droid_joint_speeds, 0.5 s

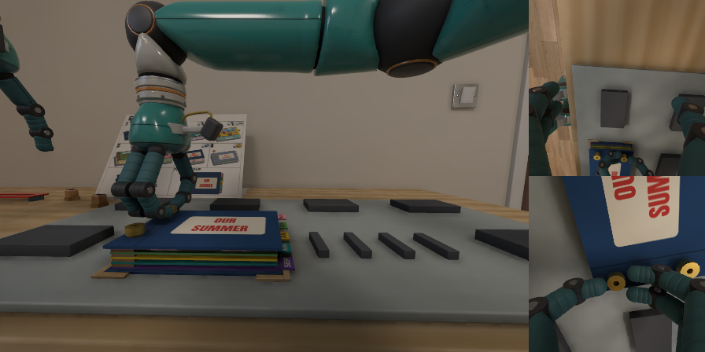R joints 121 16 -72 77 92 -93 -86, 447 144 39, 0 0 -100, -99 13 0, 19, tips 0 -19 129, 12 18 131, -12 17 130. L joints 111 103 -65 116 111 -99 -138, 415 361 144, -1 0 -100, 100 1 -1, 124, tips 0 71 146, 12 -70 147, -12 -70 146. Torso joints 382. Base. Head 1 6. Camera 187 2 120, 99 2 -10, 2 -100 0

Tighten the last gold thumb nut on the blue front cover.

[-0.01, -0.01, 0.02, 0.01, -0.02, -0.02, -2.06, 0.93, 0.000, 0.008, 0.000, 0.000, -0.011, -0.002, 0.000, -0.008, 0.000, 0.00, 0.00, 0.00, 0.00, 0.00, 0.00, 0.00, 0.02, 0.000, 0.000, 0.000, 0.000, 0.000, 0.000, 0.000, 0.000, 0.000, -0.001, 0.000, 0.000, 0.000, 0.00, 0.00]
